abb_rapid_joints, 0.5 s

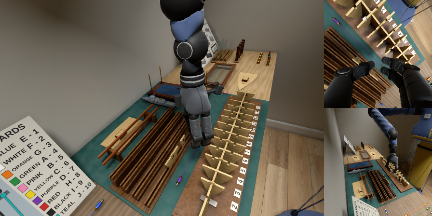R joints 84 23 -112 106 -63 -7 48, 631 0 135, -6 10 -99, -54 84 11, 16, tips 0 -20 176, 15 19 178, -15 18 178. Torso joints 876. Base. Camera 571 337 509, 34 -73 -59, -93 -34 -12
MoveAbsJ [84.3,23.2,-111.7,105.9,-63.4,-7.5,48.2], vmax, fine, tool0;
g_MoveTo 15.8;
Set_thumb [0.0,-20.0,176.4];
Set_index [15.2,18.6,177.7];
Set_middle [-15.2,17.9,177.8];
Set_torso [876.1];
Set_base [0.0,0.0,0.0];

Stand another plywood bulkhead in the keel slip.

MoveAbsJ [87.7,22.6,-117.0,99.3,-61.7,-0.8,12.0], vmax, fine, tool0;
g_MoveTo 16.2;
Set_thumb [0.0,-19.9,176.4];
Set_index [15.2,19.4,177.6];
Set_middle [-15.2,18.1,177.7];
